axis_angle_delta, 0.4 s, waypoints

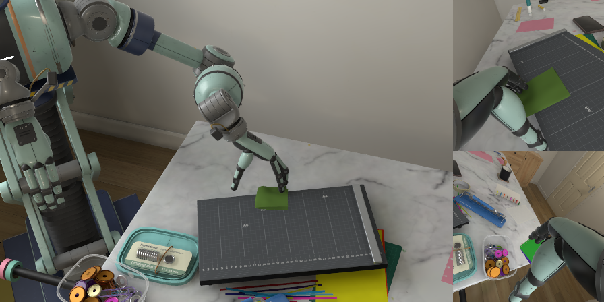R 514 10 1047, 0 0 -100, 100 0 0, 96, tips 15 -12 123, 21 106 124, 4 106 125, -13 107 122. L 506 448 817, 26 -22 -94, -39 -91 11, 96, tips 15 9 124, 21 -103 125, 4 -104 125, -12 -104 122. Camera 1459 49 1891, -69 24 -68, 39 92 -8

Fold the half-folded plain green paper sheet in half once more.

right position: 0.0 0.0 0.0
left position: -0.1 0.0 -0.2; rotation: -0.56 -0.82 0.12 8.5; thumb: 0.0 0.0 0.1; index: 0.0 0.1 0.0; middle: 0.0 0.1 0.0
